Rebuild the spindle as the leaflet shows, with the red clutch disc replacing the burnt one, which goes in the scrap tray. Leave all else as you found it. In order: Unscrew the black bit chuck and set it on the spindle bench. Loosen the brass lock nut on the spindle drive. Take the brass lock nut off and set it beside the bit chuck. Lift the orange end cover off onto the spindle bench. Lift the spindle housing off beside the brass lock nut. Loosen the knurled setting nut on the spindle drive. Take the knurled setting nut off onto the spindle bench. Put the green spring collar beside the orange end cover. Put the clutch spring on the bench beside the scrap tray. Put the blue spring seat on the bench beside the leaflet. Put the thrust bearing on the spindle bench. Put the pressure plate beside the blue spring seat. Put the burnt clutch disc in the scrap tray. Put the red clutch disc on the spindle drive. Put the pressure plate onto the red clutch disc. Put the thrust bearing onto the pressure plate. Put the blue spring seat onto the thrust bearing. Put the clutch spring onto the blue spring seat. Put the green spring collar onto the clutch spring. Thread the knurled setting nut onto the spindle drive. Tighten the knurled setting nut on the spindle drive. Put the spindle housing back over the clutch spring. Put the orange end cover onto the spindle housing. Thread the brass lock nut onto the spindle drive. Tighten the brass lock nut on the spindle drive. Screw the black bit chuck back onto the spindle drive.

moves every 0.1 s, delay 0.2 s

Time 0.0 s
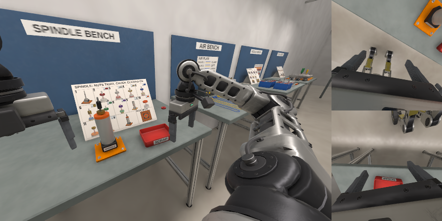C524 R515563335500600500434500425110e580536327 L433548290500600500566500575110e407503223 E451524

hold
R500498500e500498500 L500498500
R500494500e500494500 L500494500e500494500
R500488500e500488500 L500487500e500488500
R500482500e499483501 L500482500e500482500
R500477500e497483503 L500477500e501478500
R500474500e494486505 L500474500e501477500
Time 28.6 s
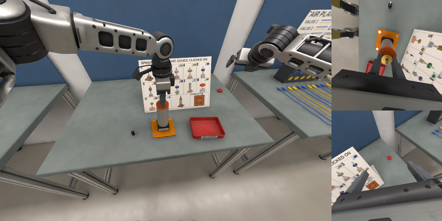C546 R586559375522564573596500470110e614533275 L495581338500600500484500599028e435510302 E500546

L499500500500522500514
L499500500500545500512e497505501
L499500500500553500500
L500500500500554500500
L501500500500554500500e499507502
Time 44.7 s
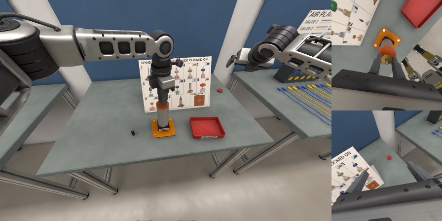C546 R586559375522564573596500470110e614533275 L495580338500600500563500422029e432518304 E500546

L500501500500445500500
L500501500500445500500
L500501501500445500500e502495499
L500501501500445500500
L500500501500445500500
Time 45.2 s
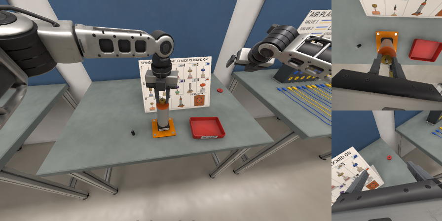C546 R586559375522564573596500470110e614533275 L495580338500600500599500513029e433516303 E500546

L500499501500445500500e503492499
L500498501500445500500
L500497500501445500500
L500498500501448500500e500491497
L500499500500467500500
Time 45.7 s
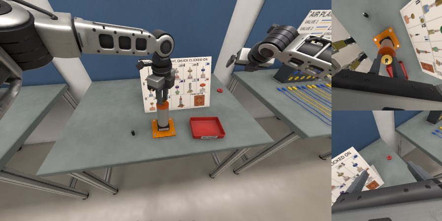C546 R586559375522564573596500470110e614533275 L495580338500600500540500592029e434512302 E500546

hold
hold
hold
L500481500500504500500
L499466500500507500500
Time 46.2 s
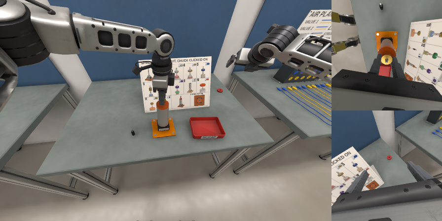C546 R586559375522564573596500470110e614533275 L495580338500600500512500599029e434511302 E500546

L493468501500507500500
L484483502500507500500
L473504505500509500500e478501496
L464523507500511500500e472509497
L462533506500512500500e471516498
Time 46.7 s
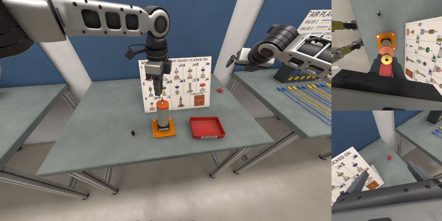C546 R586559375522564573596500470110e614533275 L488569339500600500525500597029e428507300 E500546

L463536506500513500500e473518497
L466538506500513500500
L468541506500513500500
L471543506500512500500
L473545505500512500500
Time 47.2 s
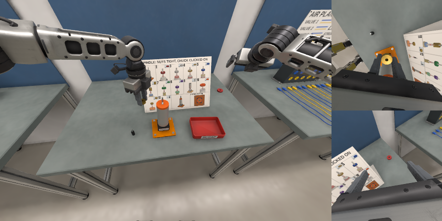C546 R586559375522564573596500470110e614533275 L469589343500600500548500588029e414517298 E500546

L476546504500513500500e491523499
L480548504500513500500e496522500
L486548503501512500500e501523502
L491546502501511500500
L495535501500507500500
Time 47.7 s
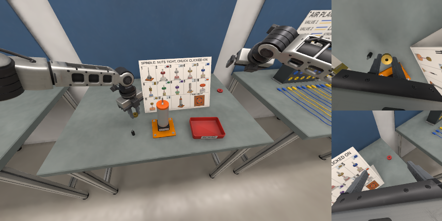C546 R586559375522564573596500470110e614533275 L457615345500600500567500574029e411530298 E500546

L498523500500503500500
L500512500
L501505500500501500518
L500501500
hold
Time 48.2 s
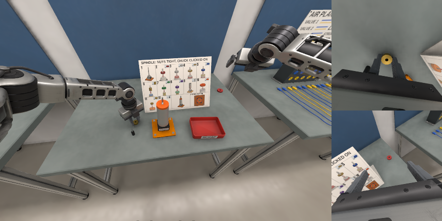C546 R586559375522564573596500470110e614533275 L456627345500600500572500569046e413537299 E500546

hold
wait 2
L501494500500501500531
L501484500500503500500
L504468500500510500500
L508454500500516500500e496473498
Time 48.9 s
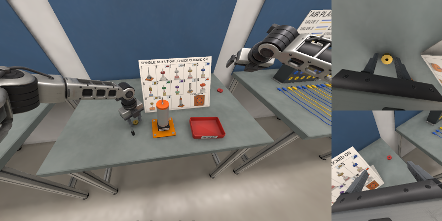C546 R586559375522564573596500470110e614533275 L456625345501600500573500568071e412536298 E500546

L514448499500519500500
L518449497500519501500
L522451495500519501500
L526451495500520500500
L529452494500520500500e515475502
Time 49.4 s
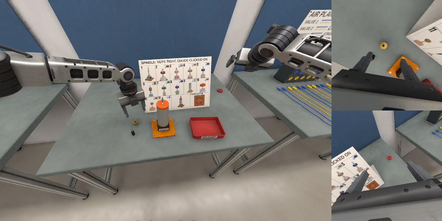C546 R586559375522564573596500470110e614533275 L463600344500600500590500543078e412522298 E500546

L531454493499519500500
L533456493499519500500
L536458493500519500500
L538466494500518500500
L538478494500517500500
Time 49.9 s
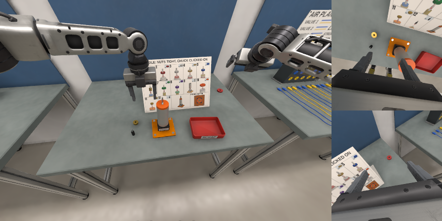C546 R586559375522564573596500470110e614533275 L479575341500600500600500507078e422511300 E500546

L530500496500516500500e524500505
L519521497500514500500e515508505
L509533499500513500500e506516505
L503535500500512499500e501519505
L500530500500508499500e498515503
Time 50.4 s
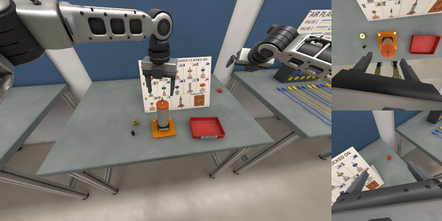C546 R586559375522564573596500470110e614533275 L495573338500600500597500477078e433513302 E500546

L499522500500504500500
L499512499
L500504500
L500501500
L500500500500500500464
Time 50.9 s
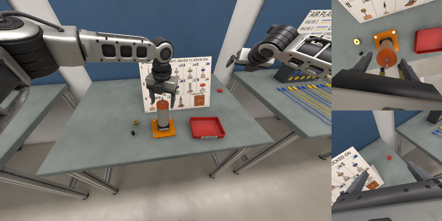C546 R586559375522564573596500470110e614533275 L495585338500600500594500466078e433518304 E500546

L500500500
hold
hold
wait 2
L500489500500502500500
L500478499500504500500
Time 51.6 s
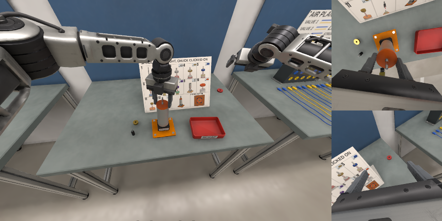C546 R586559375522564573596500470110e614533275 L495585338500600500594500467054e433518304 E500546

L500469500500505500500
L499467501500506500500
L492474500500506500500
L482487499500506500500e484492495
L468503497500508500500e471498493
